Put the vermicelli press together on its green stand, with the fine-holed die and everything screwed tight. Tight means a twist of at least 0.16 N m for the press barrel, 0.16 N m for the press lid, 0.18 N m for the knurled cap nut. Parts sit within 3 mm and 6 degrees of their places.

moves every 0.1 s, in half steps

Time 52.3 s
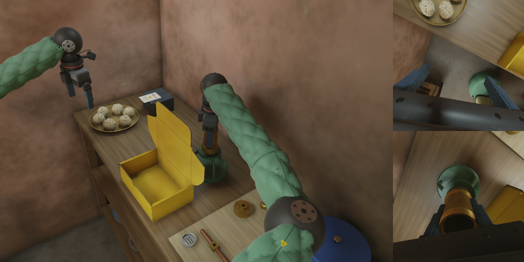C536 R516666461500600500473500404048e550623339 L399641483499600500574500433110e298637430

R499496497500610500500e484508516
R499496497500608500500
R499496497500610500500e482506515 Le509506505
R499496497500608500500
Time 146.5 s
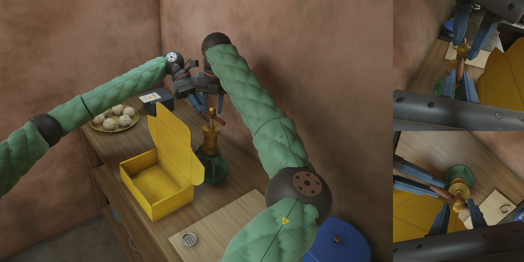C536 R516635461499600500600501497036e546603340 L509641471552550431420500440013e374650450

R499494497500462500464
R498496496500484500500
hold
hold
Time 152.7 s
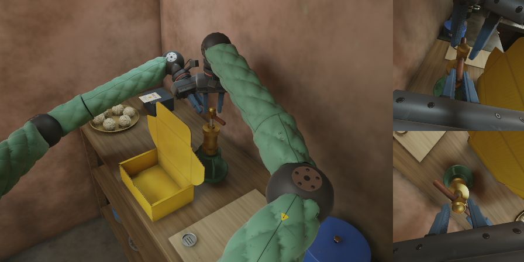C536 R515635461500600500402500479036e546600339 L509641471552550431420500440013e374650450

R500496496500394500500e486510512
R500498496500394500500
R499496497500396500500
R499496497500396500500e484514516
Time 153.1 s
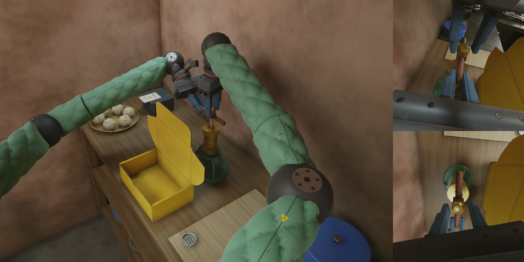C536 R515635461500600500448500414036e546602340 L509641471552550431420500440013e374650450

R499498497500398500500
R499496497502394501500e485512517
R499498497502396501500
R500496496500394500500
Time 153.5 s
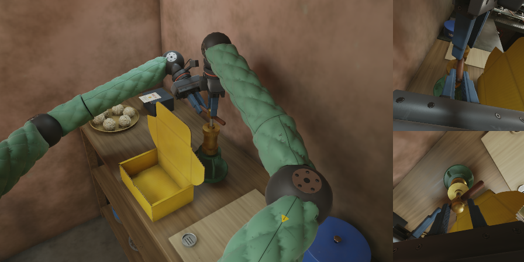C536 R516634461500600501525501403036e546602340 L509641471552550431420500440013e374649450

R499498495500396500500e485510514
R498496496500394500500
R499496497500396500500
R499498497502396501500e485510517
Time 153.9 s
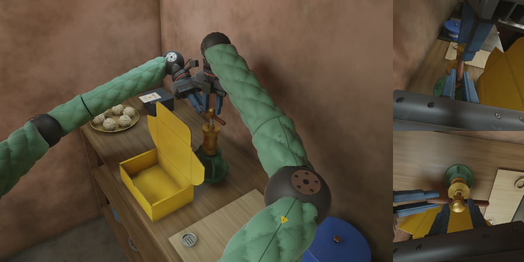C536 R515635461499600500587500451036e546603340 L509641471552550431420500440013e374650450

R501496498502398501500
R500494496500420500500
R500498496500446500464
R499496497500470500500
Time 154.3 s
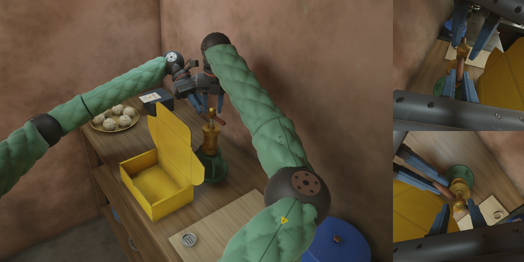C536 R516635461499600500599501510036e546604340 L509641471552550431420500440013e374649450

hold
hold
R499496497502502501500
R499496497502520501500e487502511
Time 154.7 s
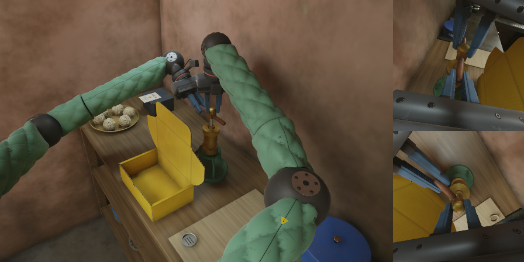C536 R516635461499600500599501515025e546604340 L509641471552550431420500440013e374649450

R500496496500544500500
R499496497500570500500
R499496497500590500500e484506511
R499498497500602500500
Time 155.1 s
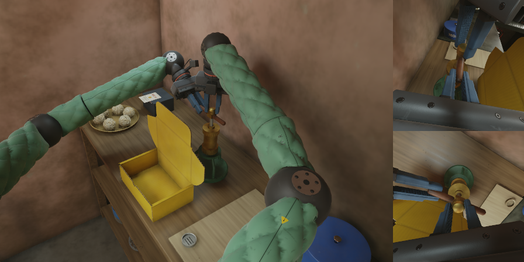C536 R516635461500600500594500465025e546603340 L509641471552550431420500440013e374650450

R500498496500606500500
R500498496499606502500e486506512
R500498496499604502500
R500498496500604500500
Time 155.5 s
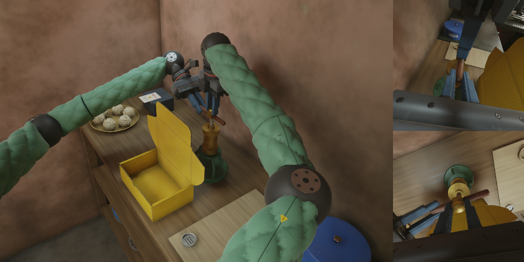C536 R515635461500600500540500409025e546602340 L509641471552550431420500440013e374650450

R500498496500606500500e487506511
R501498494500606500500
R501496494500604500500e487504511
R501496494499604502500
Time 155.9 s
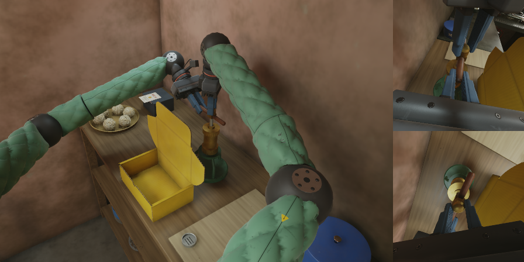C536 R515635461501600501462501408025e546601340 L509641471552550431420500440013e374650450

R501496494499604502500e485508514
R502498492499606502500
R501498491497604501500e484502511
R500498493497606501500e481502517
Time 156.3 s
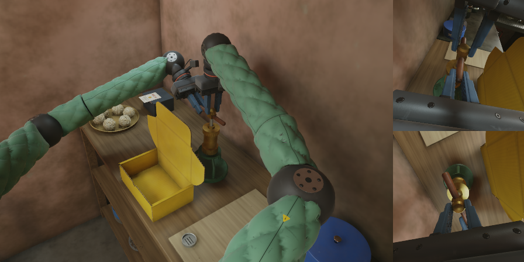C536 R515635461500600501407501463025e547601339 L509641470552550431420500440013e374650450

R499498495497604501500
R500498493497606501500e484504511
R500498493499604502500
R499498495499602502500
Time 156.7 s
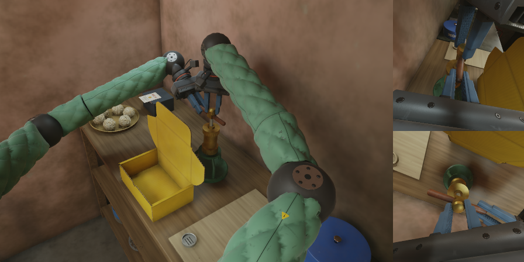C536 R515635461501600500409501541025e546599339 L509641470552550431420500440013e374650450

R499498495499606502500e483506518
R499498495499606502500
R499498495499604502500e484506516
R499498495500606500500
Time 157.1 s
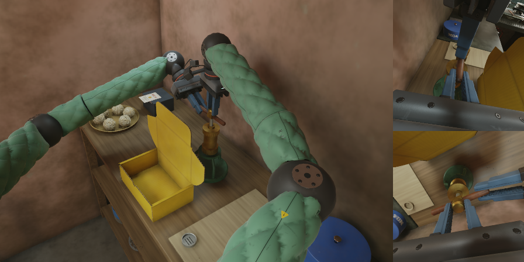C536 R516635462500600500466500594025e546598339 L509641470552550431420500440013e374650450

R499498495500604500500e486504512
R499498495500606500500
R498498496500608500500e483502513
R498498496499610502500
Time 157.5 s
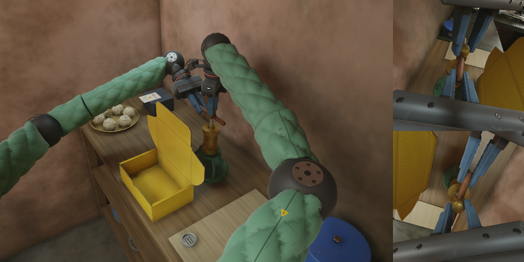C536 R516635461500600500545500589025e546596338 L509641471552550431420500440013e374650450

R498498496499594502500
R498498496500572500500e484502511
R498498496500544500500
R498498496500516500500
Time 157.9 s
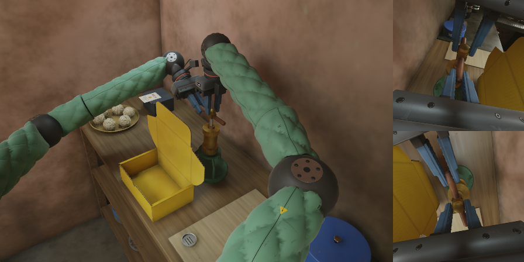C536 R516635461500600500585500552025e546595338 L509641471552550431420500440013e374650450

hold
hold
R499498497499500502515
R499498497499500502511
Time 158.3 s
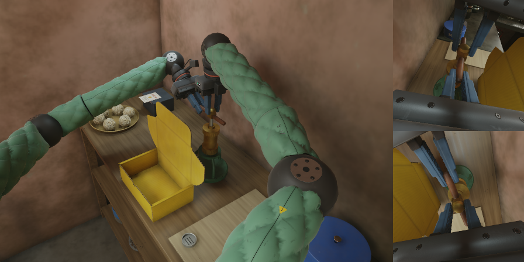C536 R516635462500600499587501550025e545595338 L509641471552550431420500440013e374650450

hold
hold
R500496496500492500500
R500496496500468500500
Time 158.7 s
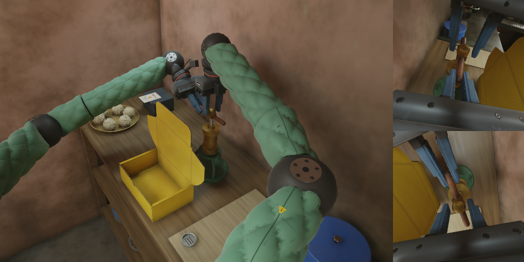C536 R515635461499600499583501555036e545595338 L509641471552550431420500440013e374650450

R500496496500442500500
R499498497502418501500
R499496497502400501500e487516513
R500496496500398500500
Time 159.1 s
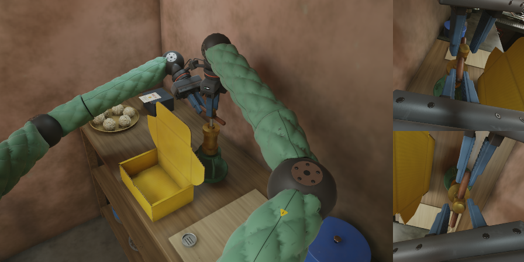C536 R516635461500600499533501595036e546597339 L509641471552550431420500440013e374650450

R499496497500394500500
R499498497500394500500e484520519
R500496496500396500500
R500496496502396501500e488512512
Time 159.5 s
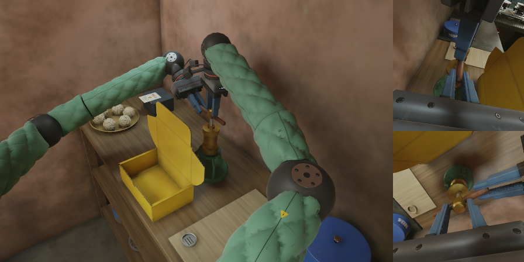C536 R515635461500600499455501589036e546598339 L509641471552550431420500440013e374650450

R499498497502394501500
R499496497500394500500
R498496496500394500500e484516516
R499496497500394500500
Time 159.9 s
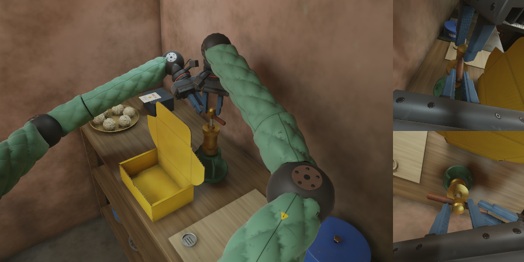C536 R515635461500600500404500529036e546600339 L509641471552550431420500440013e374650450

R502496497501394498500
R499498497500394500500e484516516
R500496496500394500500
R500496496500398500500e485512514
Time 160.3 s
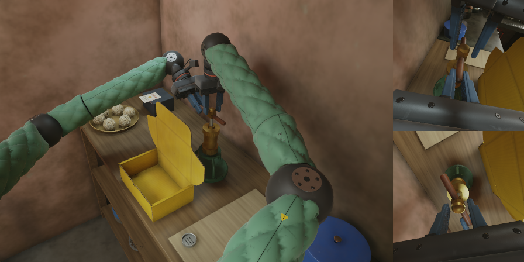C536 R515635461500600500413500451036e546601339 L509641471552550431420500440013e374650450

R500498496500398500500
R499496497500394500500e484514516
R499498497500394500500
R498498496502396501500e486512515
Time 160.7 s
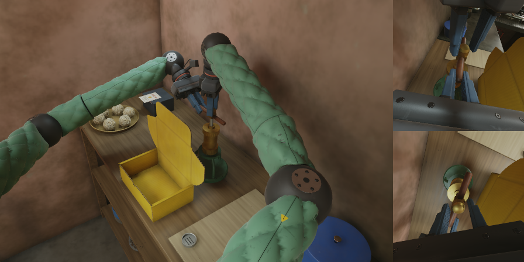C536 R515635461500600500476500403036e546602340 L509641471552550431420500440013e374649450

R498498496502394501500
R500494496500396500500
R500496496500396500500e484512516
R499498497502396501500
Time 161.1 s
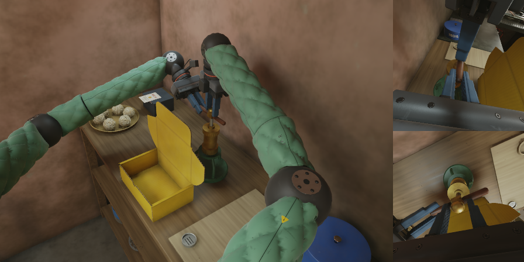C536 R515635461499600500553500415036e546603340 L509641471552550431420500440013e374650450

R499496497502394501500e485510514
R500496496500396500500
R500494496501396498500e485508514
R499496497500398500500
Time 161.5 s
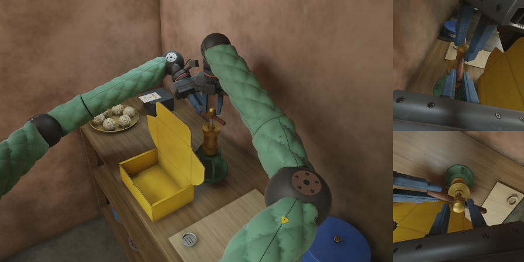C536 R515635461500600500598500479036e546603340 L509641471552550431420500440013e374650450

R499496497500418500500
R499498497502444501464e487506511
R500496496502472501500
hold
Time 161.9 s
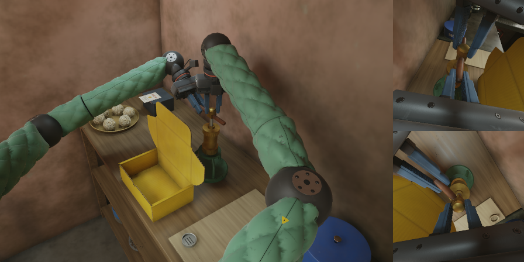C536 R516635461499600500599501515025e546603340 L509641471552550431420500440013e374650450

hold
hold
R498498496500518500500
R498498496500542500500
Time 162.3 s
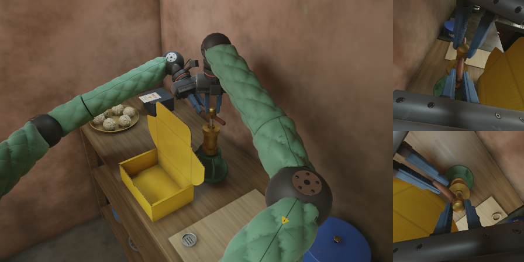C536 R516635461500600500600500505025e546603340 L509641471552550431420501440013e374650450

R498498496500570500500
R499498497500592500500e484510516
R499498497499604502500
R499498497499608502500e484506511
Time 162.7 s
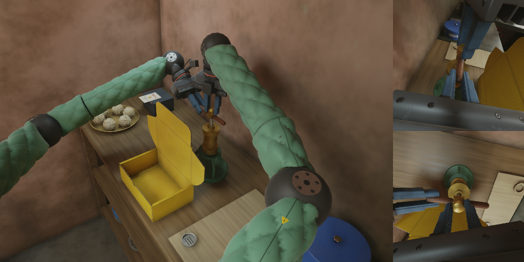C536 R515635461500600500580500440025e546603340 L509641471552550431420500440013e374650450

R500498496500606500500
R500498496500606500500
R500498496500604500500e486506512
R500498496500604500500
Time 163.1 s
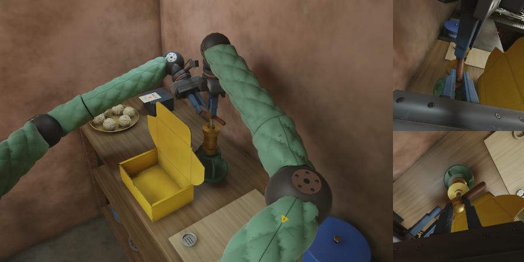C536 R515635461500600501511501401025e546603340 L509641471552550431420501440013e374650450

R500498496500608500500e485504510
R501498494499604502500
R501498494499606502500e486506512
R501498494499606502500
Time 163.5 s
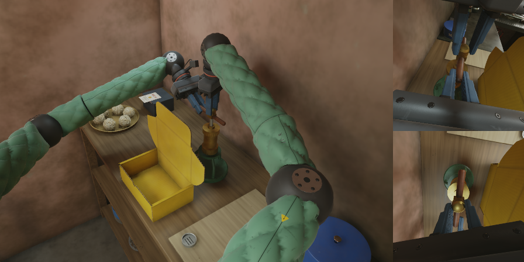C536 R515635461500600501436501423025e546601339 L509641471552550431420501440013e374650450

R501498494497606501500
R501498494497604501500e482504515
R500498493497606501500
R500498493500606500500
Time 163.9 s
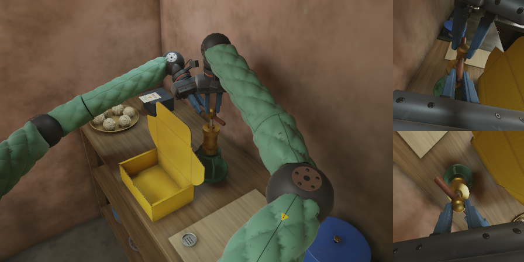C536 R515635462501600500400501493025e546600339 L509641470552550431420501440013e374650450

R500498493499606502500e487504511
R500498493499604502500
R499498495497604501500
R499498497500606500500e483504513
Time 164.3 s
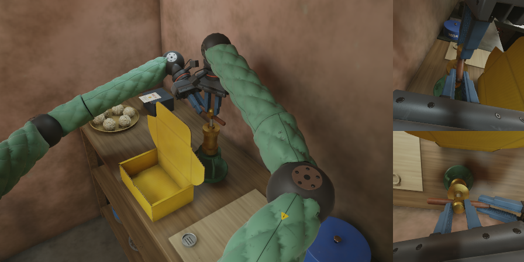C536 R515635461500600499425501566025e546600339 L509641471552550431420501440013e374650450

R499498497500606500500
R499498497500606500500
R499498497500606500500e484506516
R499498497500606500500
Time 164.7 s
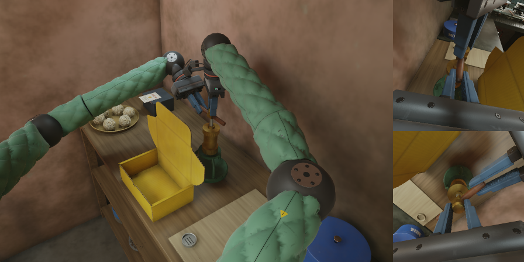C536 R515635462500600499495501600025e546598339 L509641471552550431420501440013e374650450

R500498496500604500500e486502512
R500498496500608500500
R500498496501608498500
R500496496500596500500e485506514
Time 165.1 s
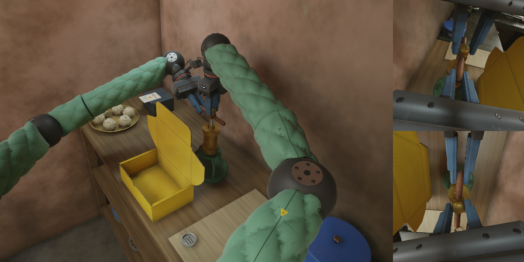C536 R515635462500600500567500574026e546597339 L509641471552550431420501440013e374650450

R500496496500576500500
R498496496500550500500
R498496496500522500500
hold
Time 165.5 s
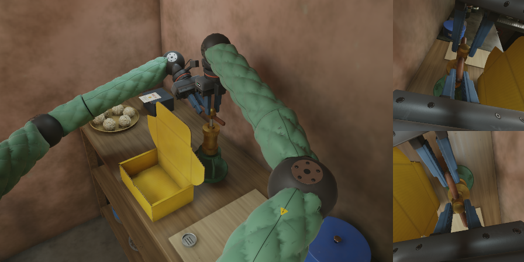C536 R516635462500600500586500552025e546596338 L509641471552550431420501441013e374650450

hold
L500496496500500500500
hold
hold
R499496497
L500496496500500500500
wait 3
R499496497500502500514 L500496496500500500527
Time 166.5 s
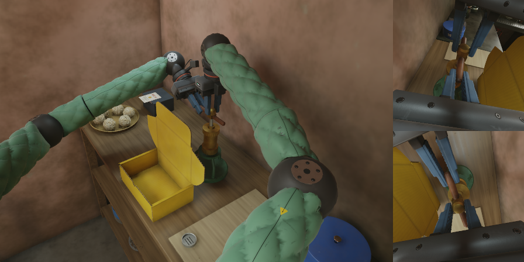C536 R516635461500600500586500551025e546596338 L509641471551550430419501441013e375650450

hold
hold
hold
R500496496502500501507 L499496497502500501504
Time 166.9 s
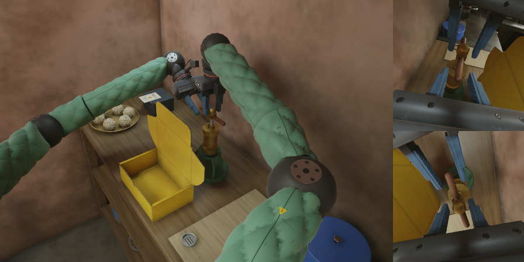C536 R515635462500600499586500551046e546596339 L509641470551550430419501441044e375650450

R500486496 L493490508502498501500
R500468496500500500514 L483480520502496501507
R502446489500498500500 L473470530
R505428480500496500500 L465464535500500500509
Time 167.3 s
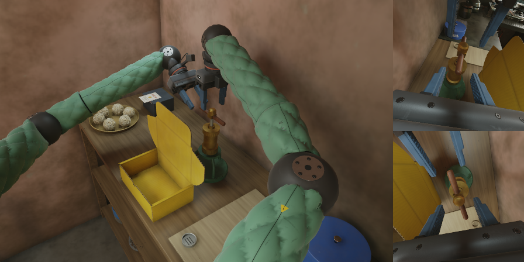C536 R516627460500600500586500552060e545593338 L505637476552551431420501440059e373648450

R515436455500488500500e510482487 L467464536
R523458425500480500500e542488460 L470466535
R530474406500476500500e560500445 L473468533
R527484404499474502500e559508444 L478474524
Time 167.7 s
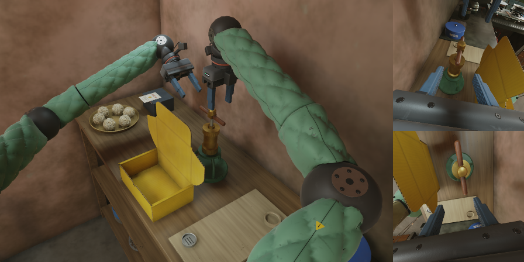C536 R520619444500600500577500564060e556588326 L498631484552550431420500440060e373643451

R520488423499480502500e541498455 L486484515
R513492447500486500500e522482467
R506494471498490499500e504486489
R503496488497496501500e495504509
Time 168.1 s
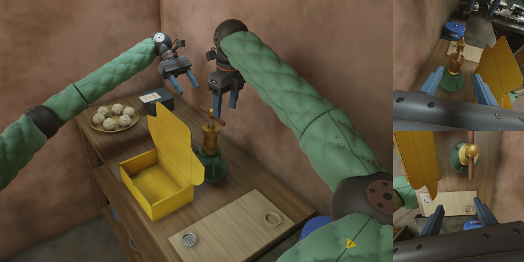C536 R523618435500600500570500571060e563584316 L497629486552550431420500440060e373642451

R501498494499500502500e493508512
R502498497
hold
hold
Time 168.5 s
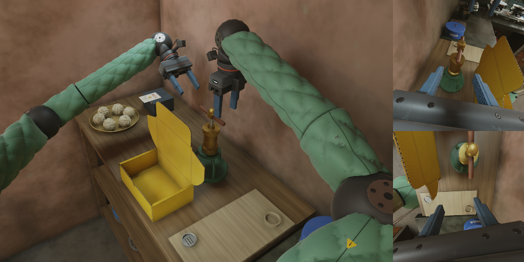C536 R523618435499600499570501571060e563584316 L497630486552550431420500440060e373643451

hold
R498496496 L498494496
hold
hold
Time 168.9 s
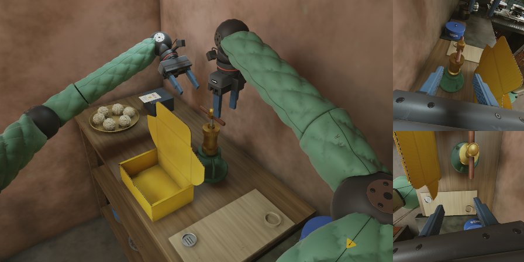C536 R523618435500600499570501571060e563584316 L497629486552550431420500440060e373642451

L500496496
hold
hold
hold
